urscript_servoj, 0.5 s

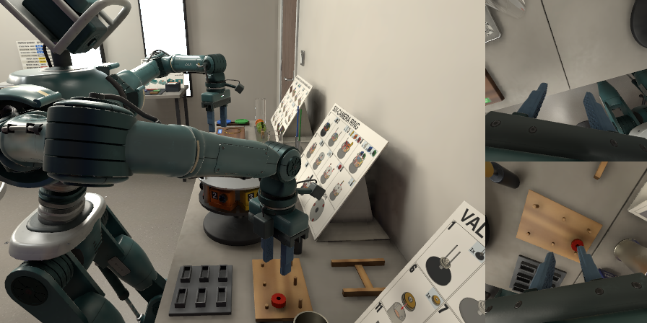R joints 108 46 -123 95 -78 70 6, 489 -262 90, 0 0 -100, 61 -80 0, 38. L joints 134 76 -125 124 -77 92 14, 349 330 197, 0 0 -100, -51 -86 0, 62. Torso joints 411. Base. Camera 424 -774 505, 1 93 -37, 100 -2 -2
servoj([1.8921, 0.8097, -2.1468, 1.6599, -1.3670, 1.2162, 0.0981]) # right
rq_move(166) # right
servoj([2.3446, 1.3337, -2.1746, 2.1586, -1.3455, 1.6038, 0.2437]) # left
rq_move(111) # left
set_torso([0.411])
set_base([0.000, 0.000, 0.0000])

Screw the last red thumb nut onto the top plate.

servoj([1.8132, 0.8557, -2.1581, 1.6264, -1.4186, 1.1627, -0.1725]) # right
set_base([0.000, 0.000, 0.0001])
